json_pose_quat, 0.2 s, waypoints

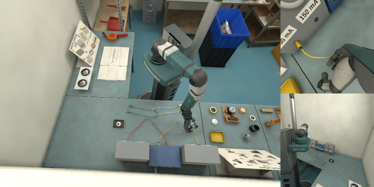R 13 540 57, -54 70 -47, 67 3 -74, 12, tips 18 28 106, 18 66 108, 7 44 74. Base. Camera 563 559 1267, -25 -40 -88, -85 52 1
{"arm": {"position": [0.013, 0.540, 0.057], "rotation": [0.515, -0.696, -0.499, 0.021], "gripper": 0.012, "thumb": [0.018, 0.028, 0.106], "index": [0.018, 0.066, 0.108], "middle": [0.007, 0.044, 0.074]}, "base": [0.000, 0.000, 0.000]}

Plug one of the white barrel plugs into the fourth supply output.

{"arm": {"position": [-0.008, 0.490, 0.055], "rotation": [0.482, -0.609, -0.630, 0.015]}}
